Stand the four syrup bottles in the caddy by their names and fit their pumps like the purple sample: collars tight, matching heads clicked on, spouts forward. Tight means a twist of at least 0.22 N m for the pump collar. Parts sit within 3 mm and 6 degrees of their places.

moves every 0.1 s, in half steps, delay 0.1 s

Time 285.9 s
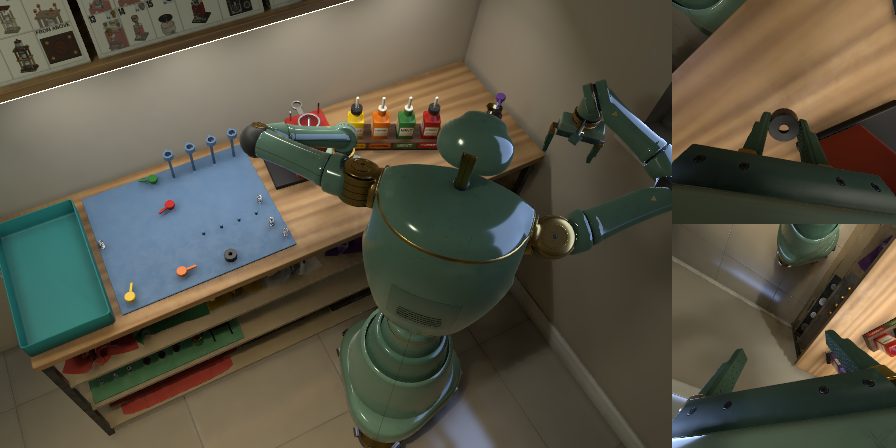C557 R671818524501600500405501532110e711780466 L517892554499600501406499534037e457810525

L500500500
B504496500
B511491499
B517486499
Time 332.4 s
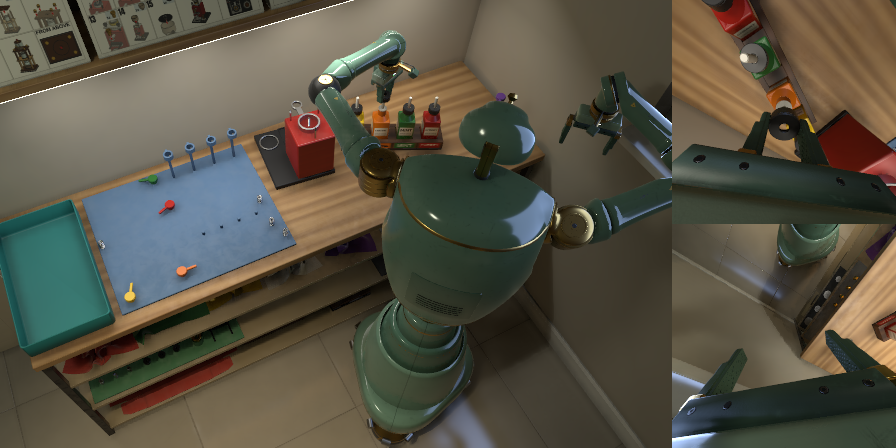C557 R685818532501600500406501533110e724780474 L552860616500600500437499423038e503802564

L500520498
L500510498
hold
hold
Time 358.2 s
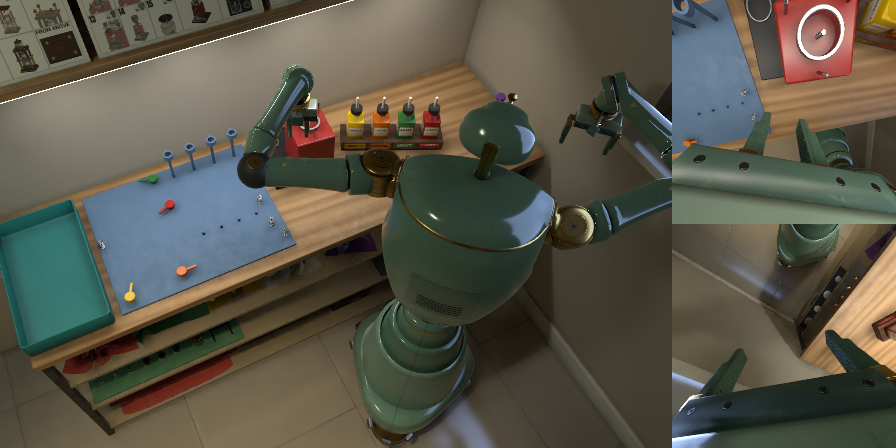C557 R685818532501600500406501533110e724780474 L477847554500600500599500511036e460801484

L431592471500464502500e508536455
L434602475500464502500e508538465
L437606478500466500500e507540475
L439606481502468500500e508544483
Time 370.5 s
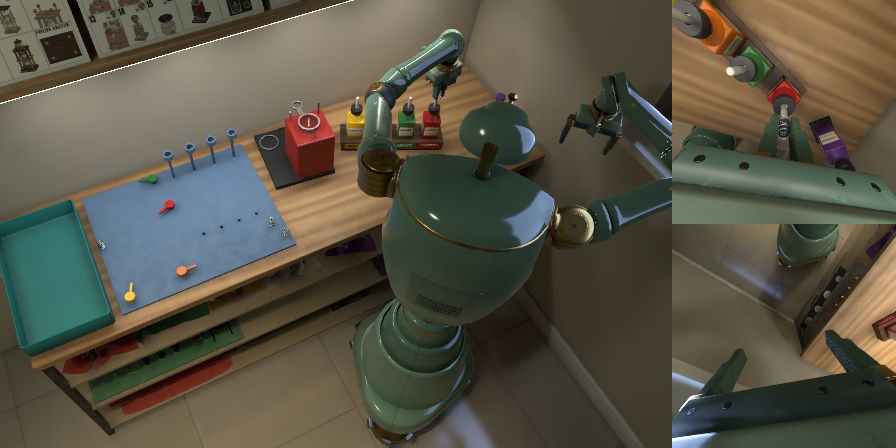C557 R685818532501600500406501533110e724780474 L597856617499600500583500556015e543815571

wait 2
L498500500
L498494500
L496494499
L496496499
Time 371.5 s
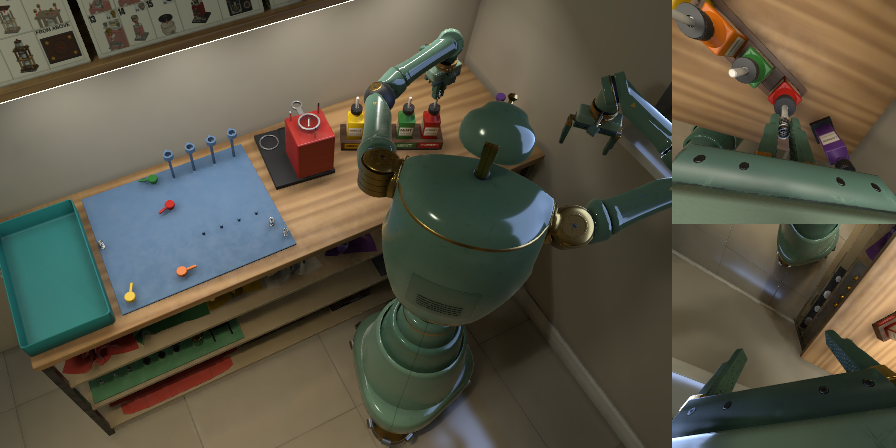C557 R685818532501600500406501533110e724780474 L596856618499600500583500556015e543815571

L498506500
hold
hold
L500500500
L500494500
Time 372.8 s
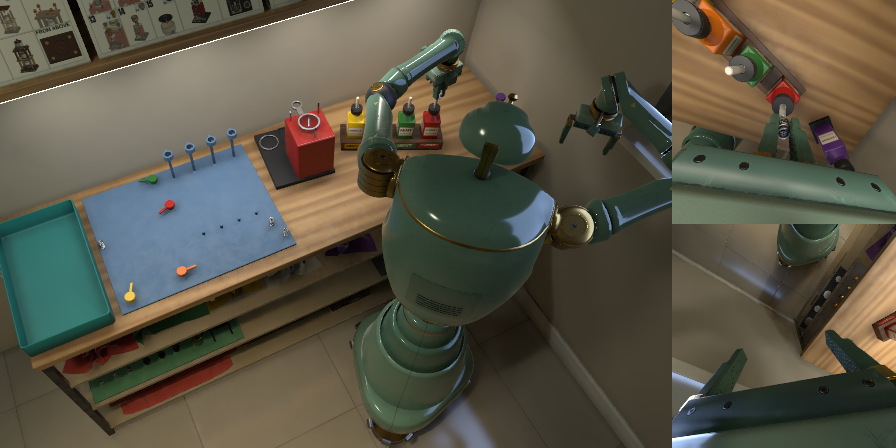C557 R685818532501600500406501533110e724780474 L597856618499600501583500556015e544815571

hold
L498500498
L498494500
L498494502
L497496503
L497500503
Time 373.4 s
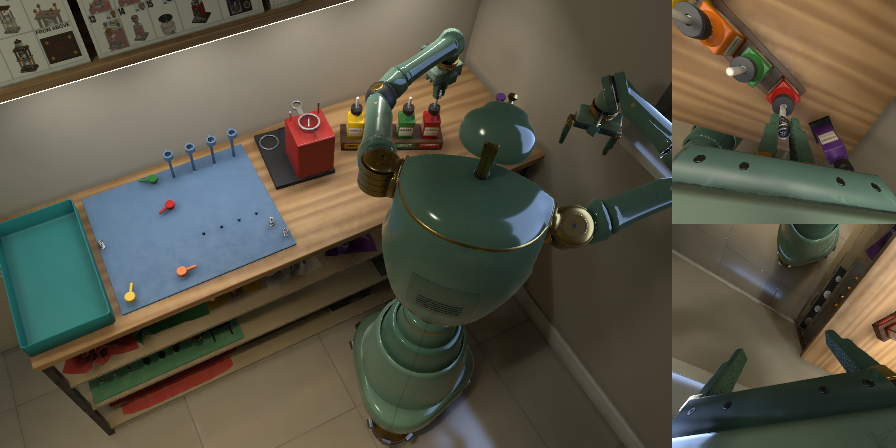C557 R685818532501600500406501533110e724780474 L597856618499600500583501556015e544814571

L500504502
L500508500
L500506498
L498506498
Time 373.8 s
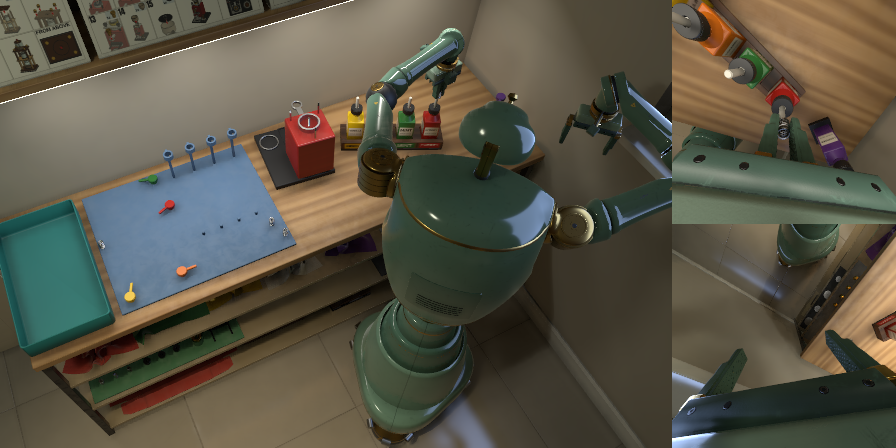C557 R685818532501600500406501533110e724780474 L597856618499600500583500556015e544814571

hold
hold
L500492498
L500476498
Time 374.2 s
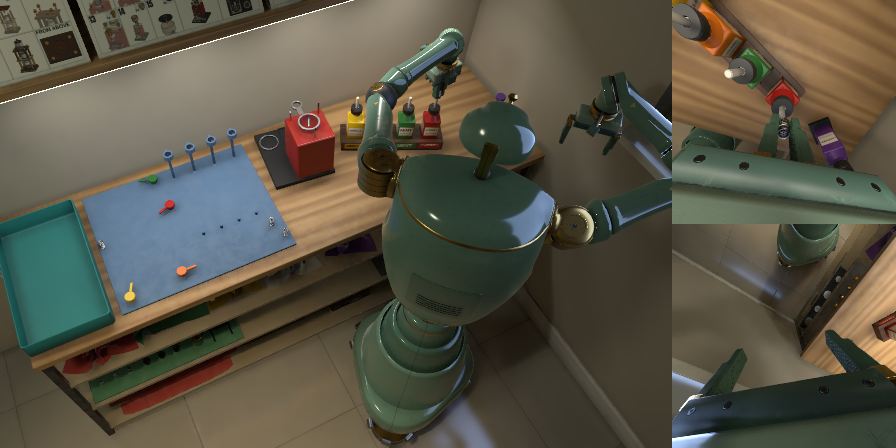C557 R685818532501600500406501533110e724780474 L597855618499600500583500556015e544814571

L502470492
L503474484
L503486488
hold
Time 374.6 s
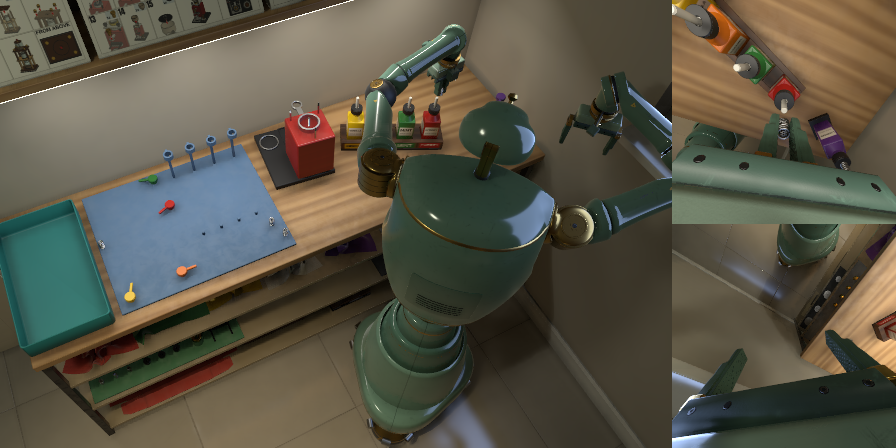C557 R685818532501600500406501533110e724780474 L597851616499600500583500556015e543811571

hold
hold
L500498498
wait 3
L495512503
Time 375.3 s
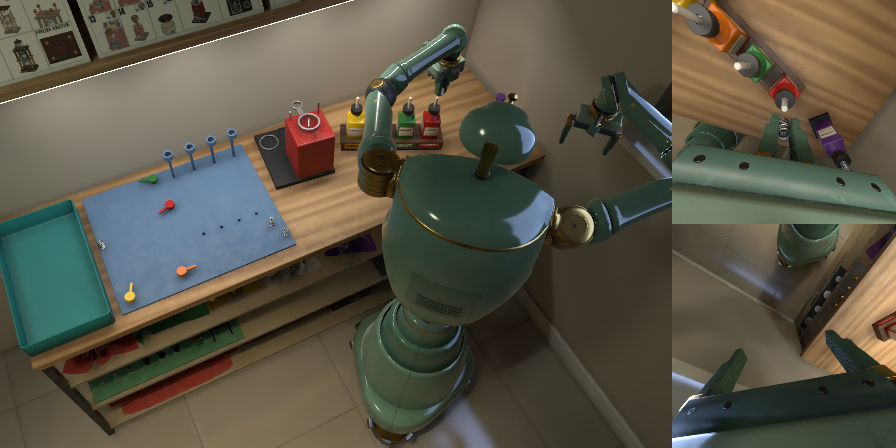C557 R685818532501600500406501533110e724780474 L598851616499600500583500556015e543811571

L492526507
L495528505
L498524502
L500514500
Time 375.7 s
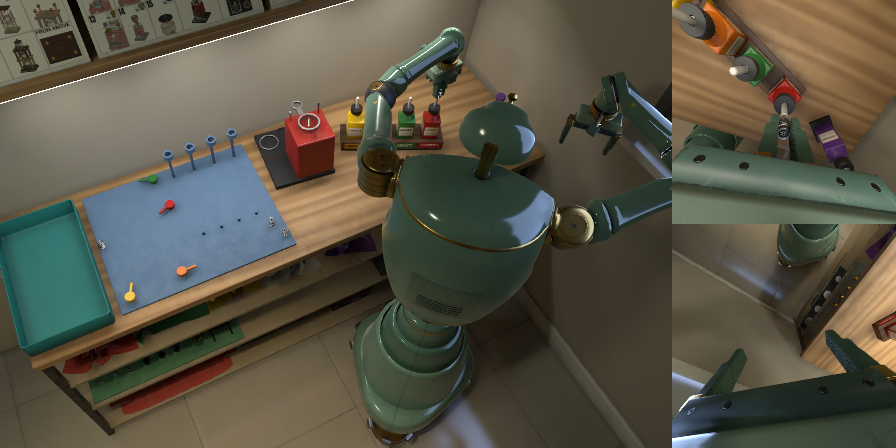C557 R685818532501600500406501533110e724780474 L597856617499600500583501556015e543815571

hold
hold
hold
L498500500
L498494500
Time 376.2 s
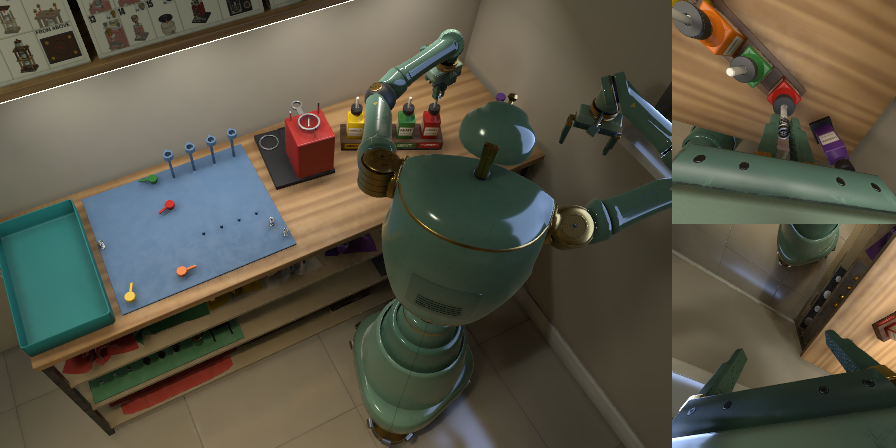C557 R685818532501600500406501533110e724780474 L597856618499600500583500556015e543815571

L498492500
hold
L498502498
L498506500
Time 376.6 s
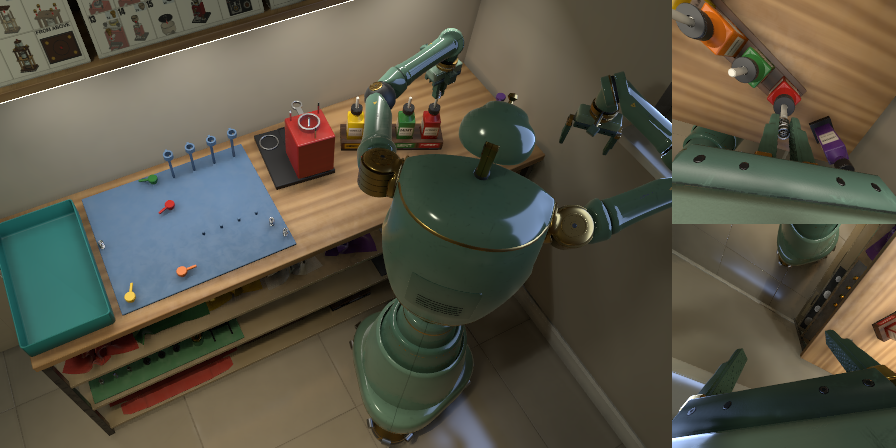C557 R685818532501600500406501533110e724780474 L596856618499600500583500556015e543814571

L498506500
L500506500
hold
hold
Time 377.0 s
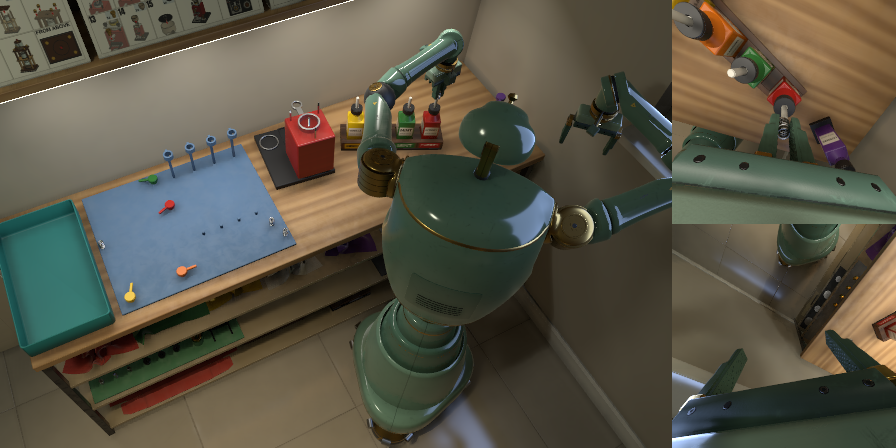C557 R685818532501600500406501533110e724780474 L596856618499600500583500556015e543815571

hold
L498500498
L498494498
L500492498
L503496497
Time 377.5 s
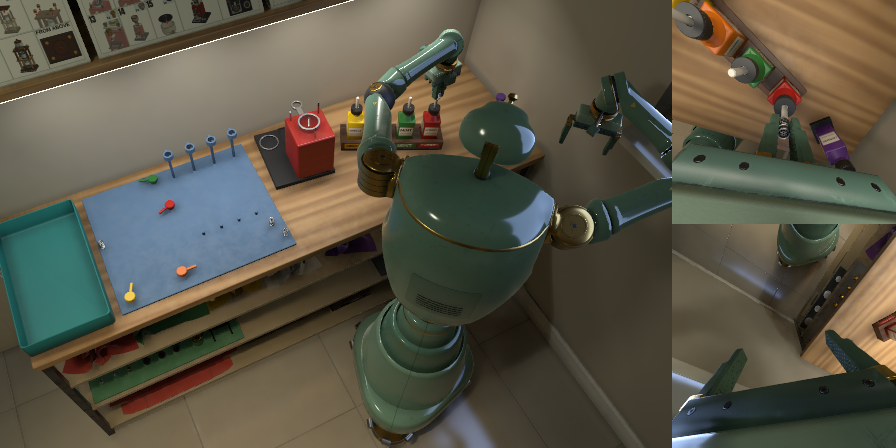C557 R685818532501600500406501533110e724780474 L596856618499600500583500556015e543814571

L503502497
L500506498
L498506500
L498506500
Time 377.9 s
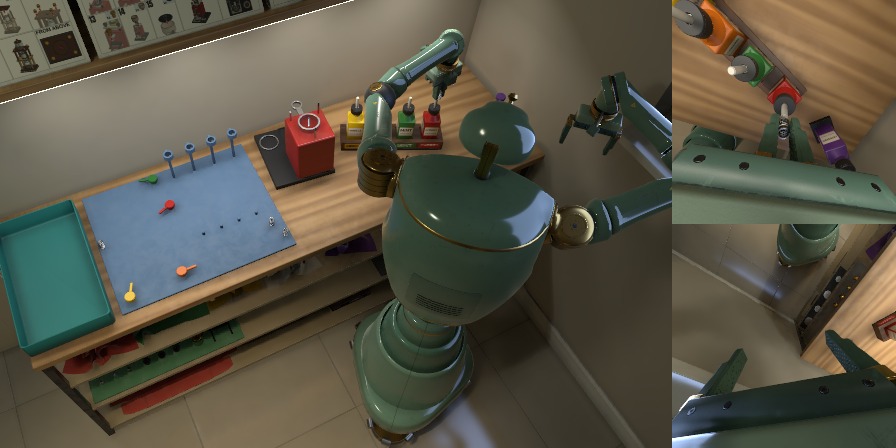C557 R685818532501600500406501533110e724780474 L597856617499600500583500556015e543815571

hold
hold
hold
L498500500
L498494500
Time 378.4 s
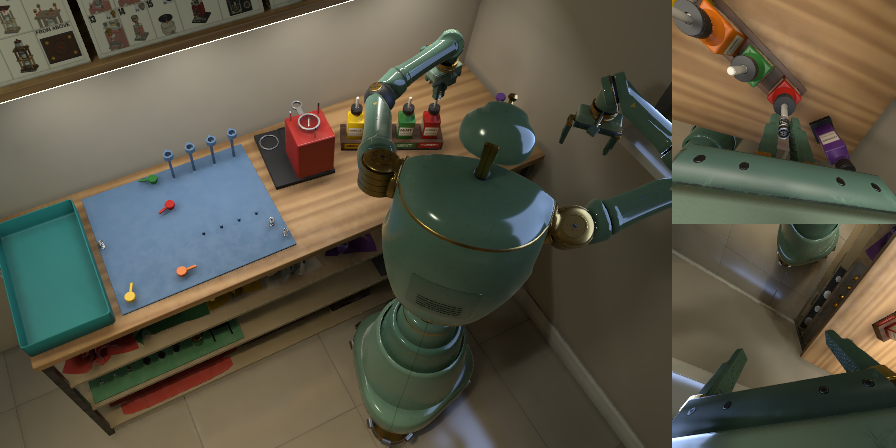C557 R685818532501600500406501533110e724780474 L597856617499600500583500556015e543815571

L500492502
L501496504
L502502502
L500504500
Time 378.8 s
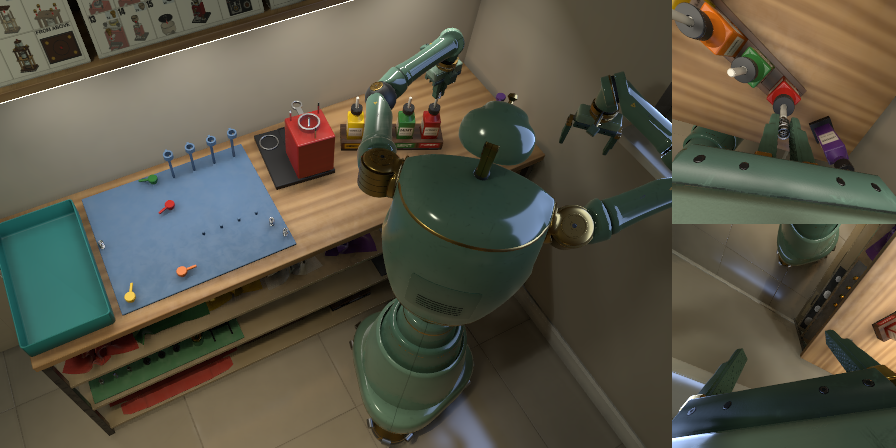C557 R685818532501600500406501533110e724780474 L597856618499600500583501556015e544814571

L498506500
L498506500
hold
L500506498
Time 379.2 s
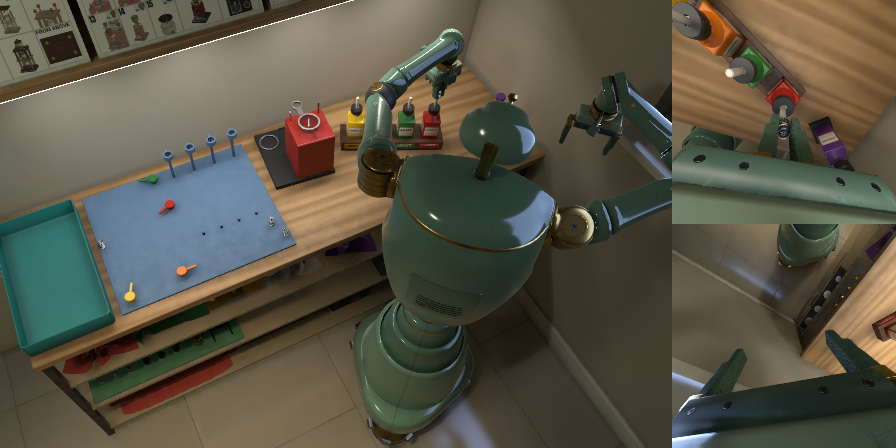C557 R685818532501600500406501533110e724780474 L597856618499600501583500556015e543815571

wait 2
L498500500
L498494498
L497492495
L495496495
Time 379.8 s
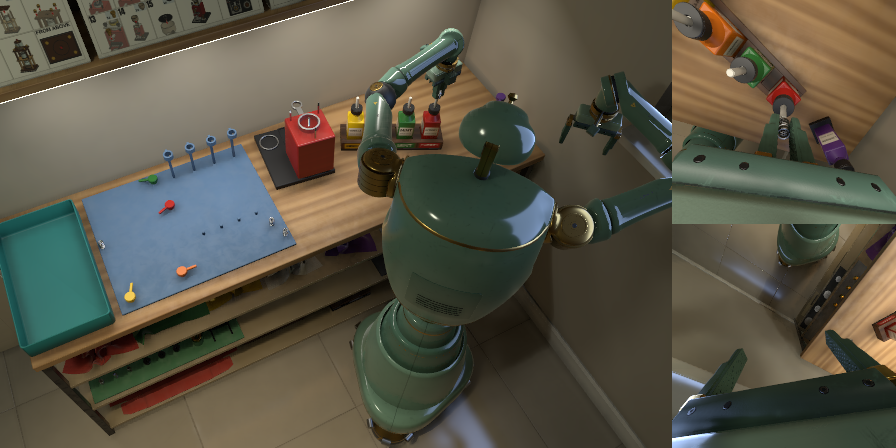C557 R685818532501600500406501533110e724780474 L596856618499600500583500556015e543814571

L497502495
L498506498
L498506500
L498506500
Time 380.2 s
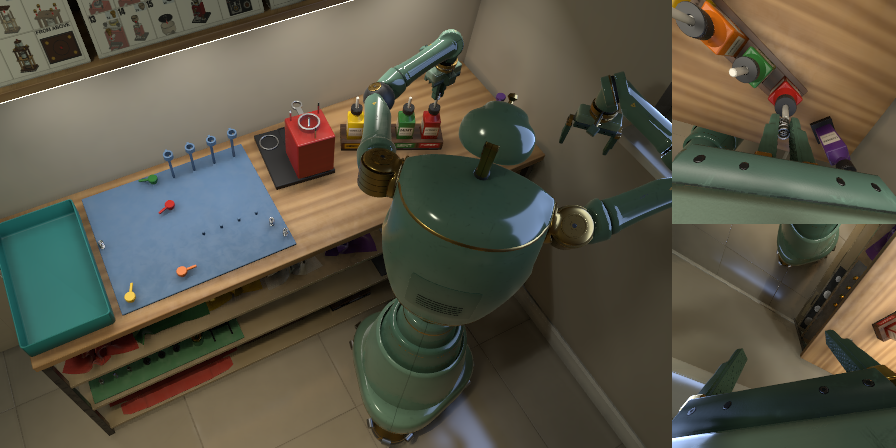C557 R685818532501600500406501533110e724780474 L596856617499600500583500556015e542815571

hold
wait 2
L500500500
L500494500
L500492502
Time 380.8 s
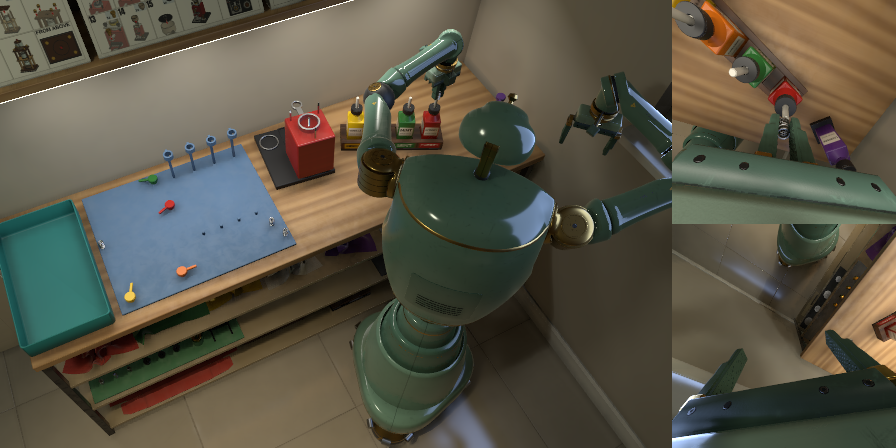C557 R685818532501600500406501533110e724780474 L596856617499600500583500556015e542814571

L499496504
L501502504
L500504502
L500506500
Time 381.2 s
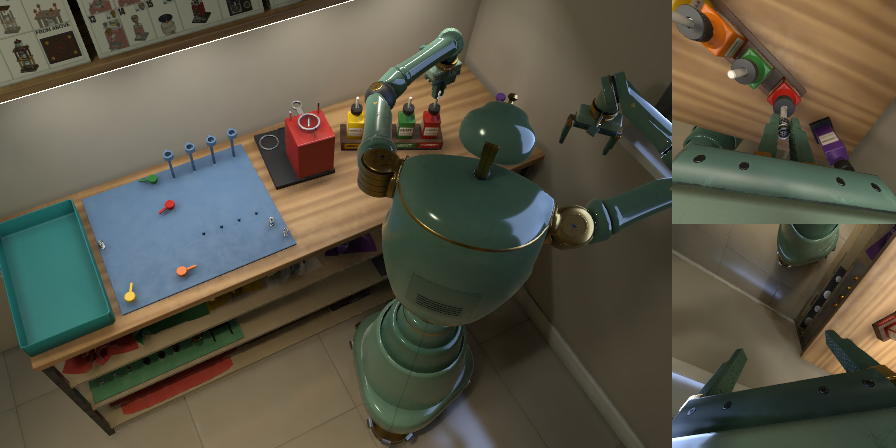C557 R685818532501600500406501533110e724780474 L596856618499600500583501556015e543814571

L500506498
L500504498
hold
hold
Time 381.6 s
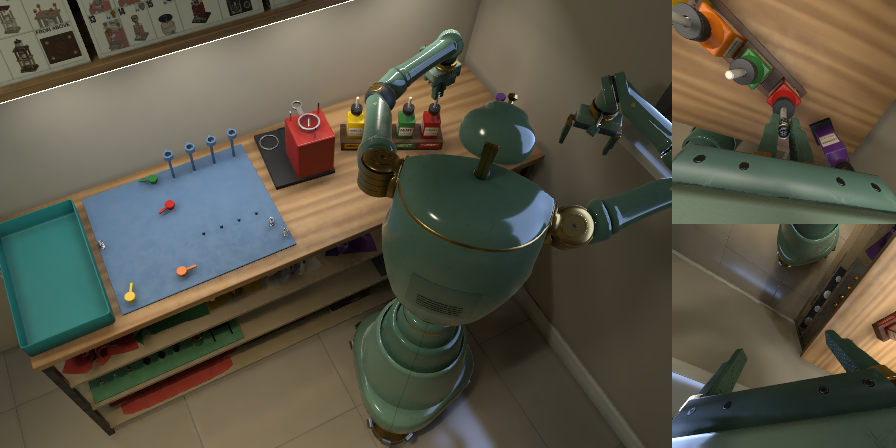C557 R685818532501600500406501533110e724780474 L596857618499600500583500556015e543815571

hold
L498512498
L500526498
L500530500
L500530500
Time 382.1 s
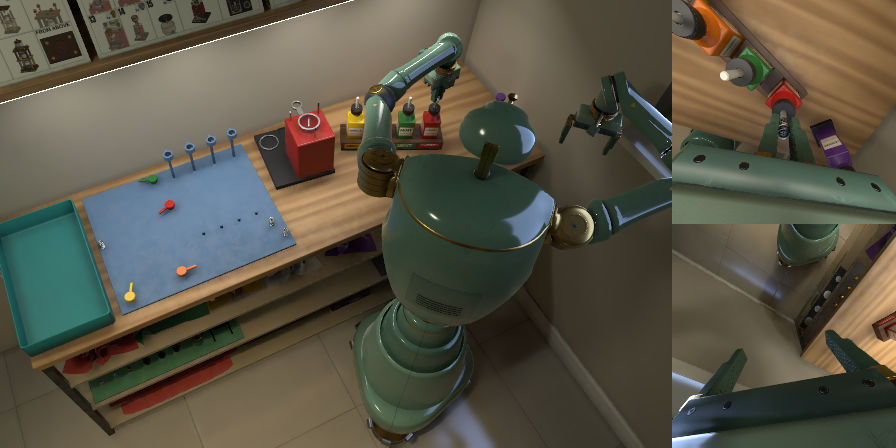C557 R685818532501600500406501533110e724780474 L596862618499600500583501556015e543818570

L500528498
L500520498
L498510500
L498502500
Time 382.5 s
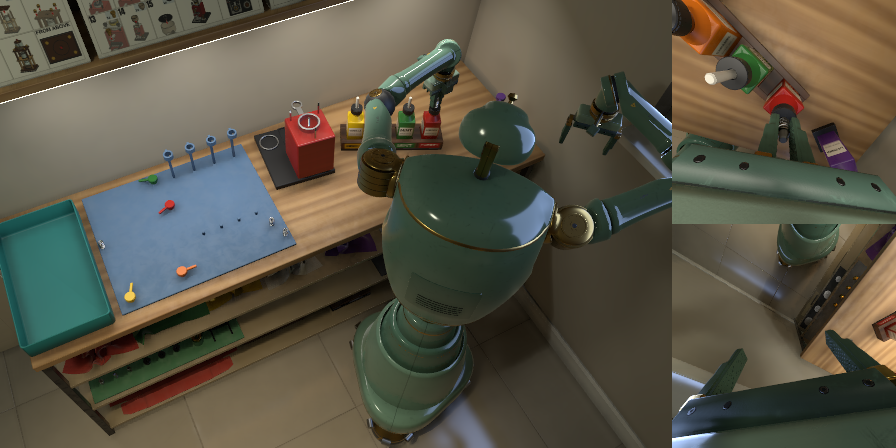C557 R685818532501600500406501533110e724780474 L596867618499600500583501556015e543820570

hold
hold
L500498498500500498517
hold
L500500500500500500500
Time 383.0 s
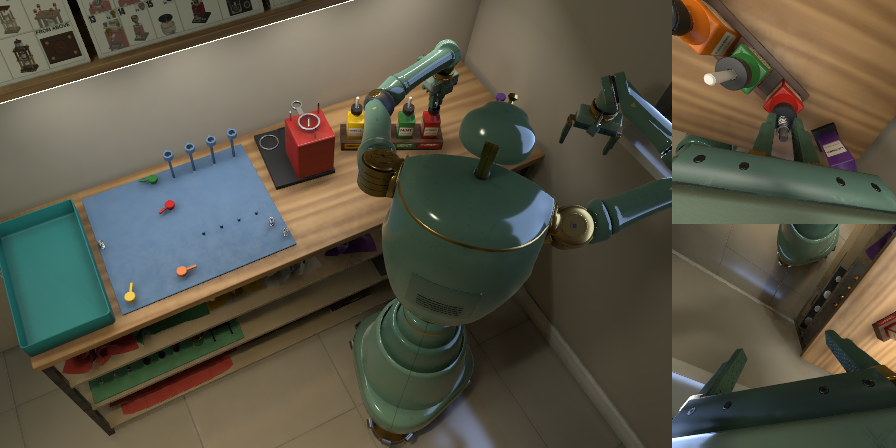C557 R685818532501600500406501533110e724780474 L596867618500600500583500556032e543821570

hold
hold
hold
L498476498
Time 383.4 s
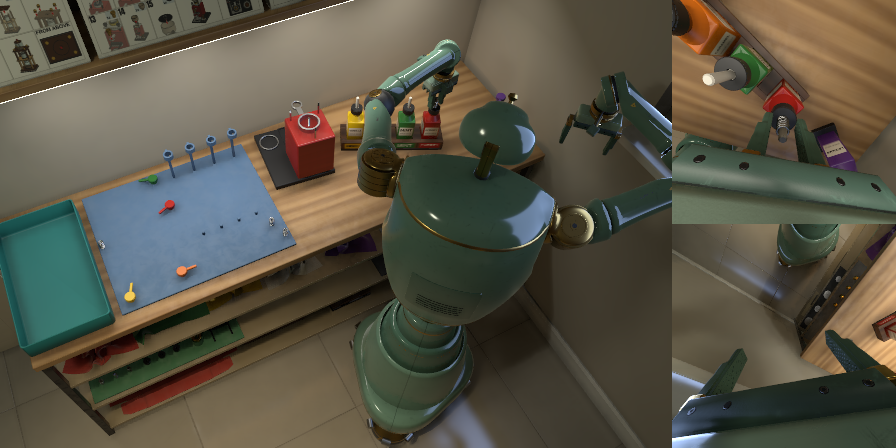C557 R685818532501600500406501533110e724780474 L596867618500600500583500556032e543820570

L498452498
L497432497500498500500
L486422489500496500505
L453442463500494500500
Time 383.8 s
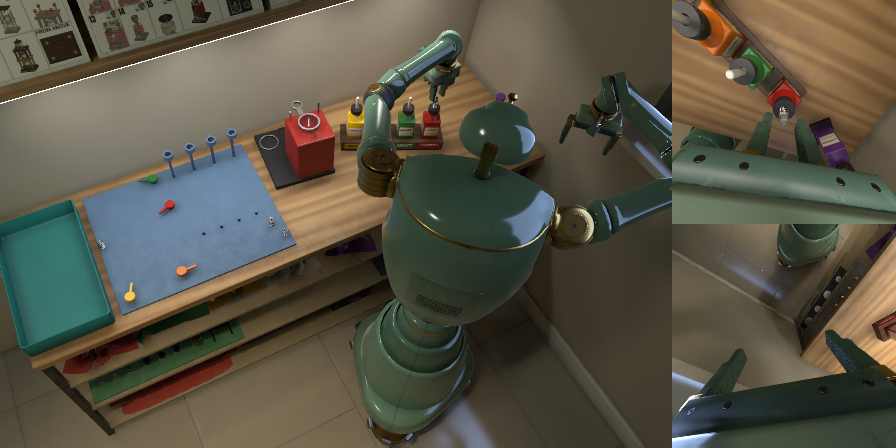C557 R685818532501600500406501533110e724780474 L594851616500600501582499557037e541813571

L420474435500492500500
L400496423498490500500
L397504418496488501500e375504471
L401506417496486501500e384502460
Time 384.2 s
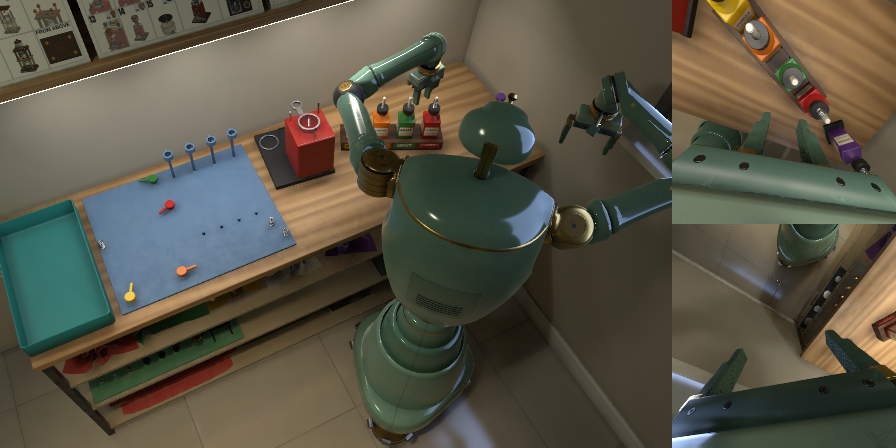C557 R685818532501600500406501533110e724780474 L573850599500600502577499564037e514813568

L399508417498486502503
L399508419498486502500
L399508417496486501496
L399506419496488501500
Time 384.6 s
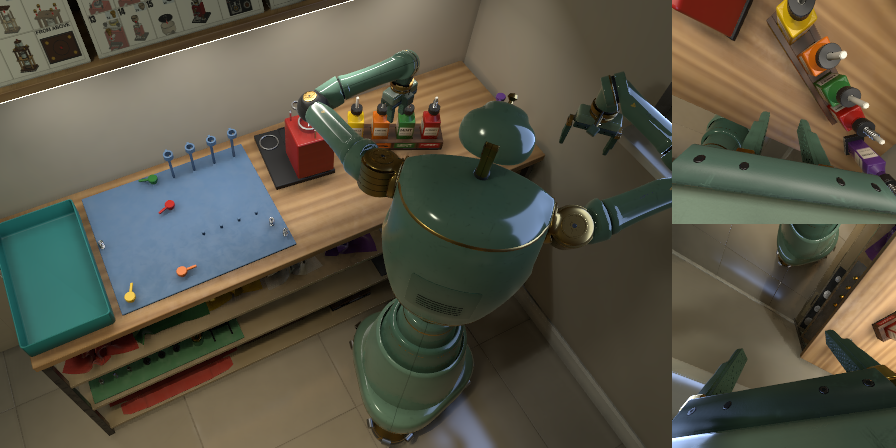C557 R685818532501600500406501533110e724780474 L554851584500600502571498571036e489811554

L406506424496490501500
L422506436498492502500
L443504453498494502500
L469502473
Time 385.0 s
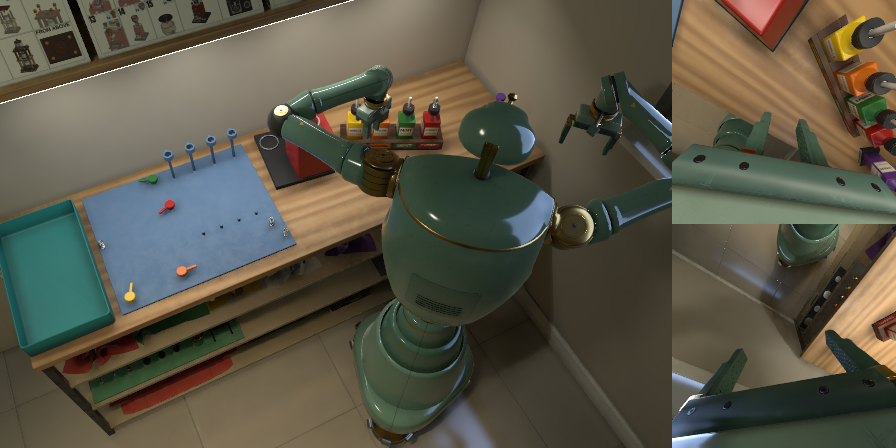C557 R685818532501600500406501533110e724780474 L536852569500600501566499575036e473807537

hold
hold
hold
L498500500
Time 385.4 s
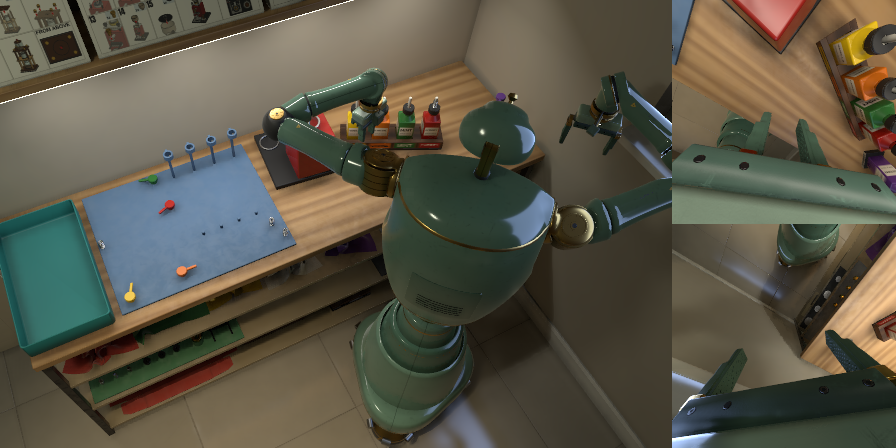C557 R685818532501600500406501533110e724780474 L536853569499600500566500575036e472806536

B495505500
B486512500
B478517500
B475520500
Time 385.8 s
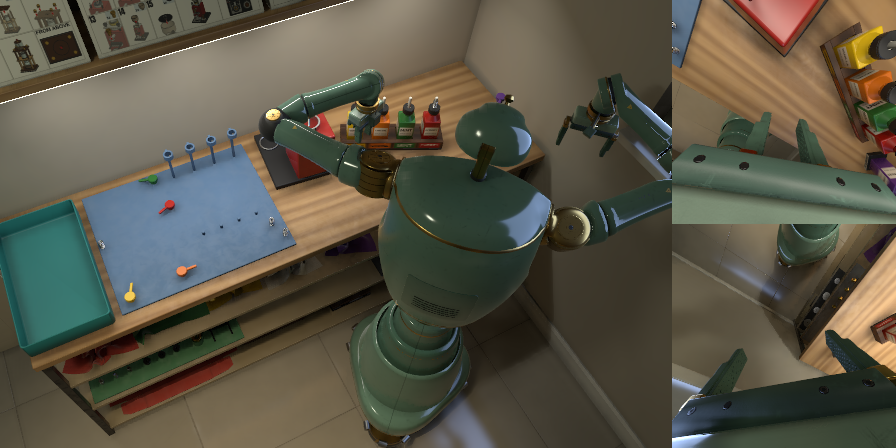C557 R679818529501600500405501533110e718780470 L529853565499600500566500575036e466806532

B478518500
B486512500
L505500503500500500500 B494505500
hold
